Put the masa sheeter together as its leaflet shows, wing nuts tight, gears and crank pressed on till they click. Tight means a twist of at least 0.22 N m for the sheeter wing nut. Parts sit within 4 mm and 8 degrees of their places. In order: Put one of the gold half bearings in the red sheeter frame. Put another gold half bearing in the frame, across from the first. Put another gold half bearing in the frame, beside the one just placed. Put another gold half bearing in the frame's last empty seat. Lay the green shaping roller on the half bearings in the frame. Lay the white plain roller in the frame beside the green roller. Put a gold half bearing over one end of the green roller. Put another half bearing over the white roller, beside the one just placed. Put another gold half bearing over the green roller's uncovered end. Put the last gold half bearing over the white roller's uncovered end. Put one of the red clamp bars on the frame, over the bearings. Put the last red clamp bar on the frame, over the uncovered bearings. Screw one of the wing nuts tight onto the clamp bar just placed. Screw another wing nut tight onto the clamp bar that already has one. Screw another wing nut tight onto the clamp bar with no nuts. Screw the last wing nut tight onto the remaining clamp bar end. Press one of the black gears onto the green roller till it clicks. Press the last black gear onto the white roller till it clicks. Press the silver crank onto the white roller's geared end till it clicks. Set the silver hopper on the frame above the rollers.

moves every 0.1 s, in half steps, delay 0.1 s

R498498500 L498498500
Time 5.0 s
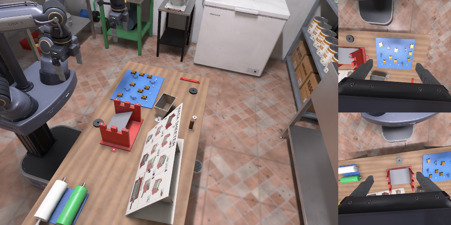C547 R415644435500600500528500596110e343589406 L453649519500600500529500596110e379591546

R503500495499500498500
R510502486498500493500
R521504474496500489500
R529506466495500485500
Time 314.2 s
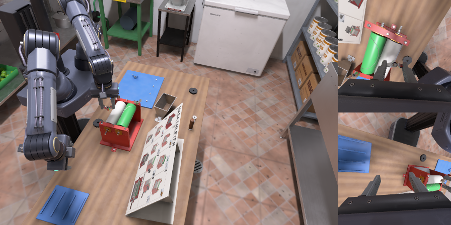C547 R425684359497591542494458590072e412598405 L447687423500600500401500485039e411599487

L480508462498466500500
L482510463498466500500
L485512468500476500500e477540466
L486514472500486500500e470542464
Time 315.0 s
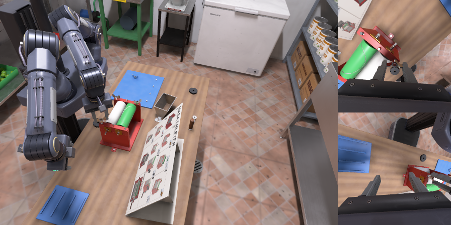C547 R425684359497591542494458590072e412598405 L443692411500600500408500461039e404611476

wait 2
L499500504
L497502505
L497502503
hold
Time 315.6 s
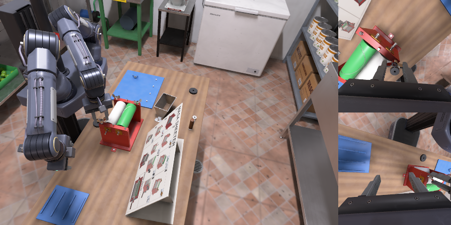C547 R425684359497591542494458590072e412598405 L442693412500600500408500461039e404611476

L500502502
L499502504
L499502504
L498500501
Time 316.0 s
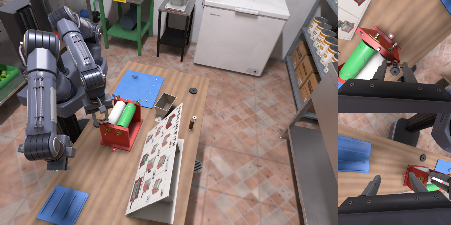C547 R425684359497591542494458590072e412598405 L442693412500600500408500461039e404611476

L500502502
L499502504
L499502504
L499502504500498500500
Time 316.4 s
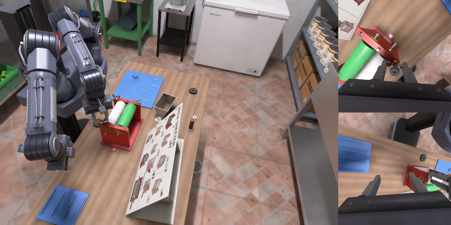C547 R425684359497591542494458590072e412598405 L442694412500600500408500461039e404611476

L499498504500500500500
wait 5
L499498504500510500500
L499500504500530500500
L499502504500556500500
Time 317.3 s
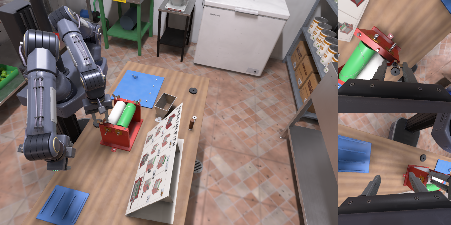C547 R425684359497591542494458590072e412598405 L442694412500600500405500470039e404611476

L499502504500578500500
L499502504500592500500
L499502504500594500500
L499502504500596500500
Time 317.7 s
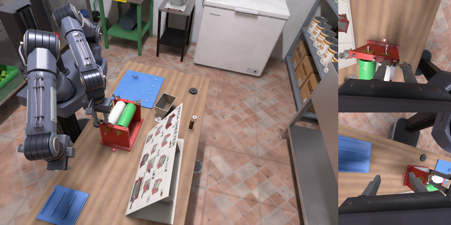C547 R425684359497591542494458590072e412598405 L442694412500600500405500532039e409609478

L499502504500596500500
L499502504500598500500
L499502504500598500500
L499502504500596500500
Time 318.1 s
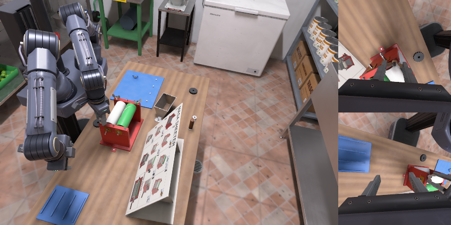C547 R425684359497591542494458590072e412598405 L443694412500600500449500586039e415607480

L499502504500596500500
L499502504500596500500
L499502504500598500500
L499500504500596500500
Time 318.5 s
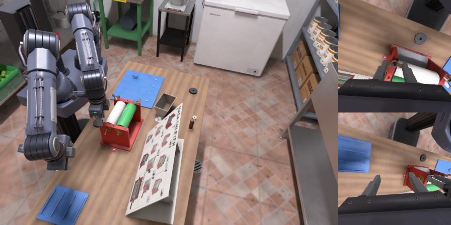C547 R425684359497591542494458590072e412598405 L443694412500600500518500598039e420607482

L499500506500596500500
L499502506500596500500
L499502506500594500500
L499500506500598500500
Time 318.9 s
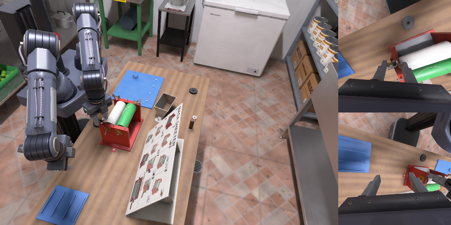C547 R425684359497591542494458590072e412598405 L443694411500600500578500562039e426607483

L499502506500596500500
L499502506500596500500
L499502506500594500500
L499502506500594498500
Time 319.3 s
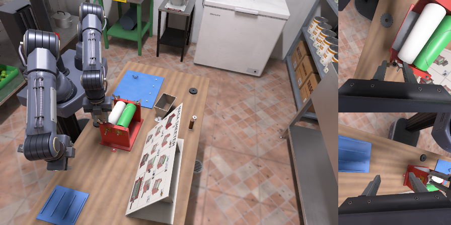C547 R425684359497591542494458590072e412598405 L443694411500600500600500496039e432608485

L499502506500596500500
L499502506500598500500
L499502506500596498500
L499502506500596498500
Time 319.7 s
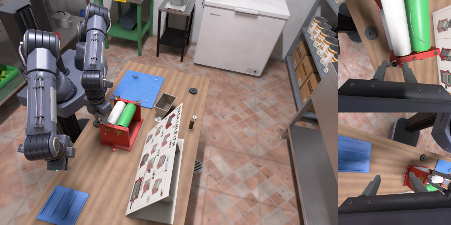C547 R425684359497591542494458590072e412598405 L442694411500600500573500432039e437609486

L499502506500596500500
L499502504500596500500
L499502504500596498500
L499502504500596500500
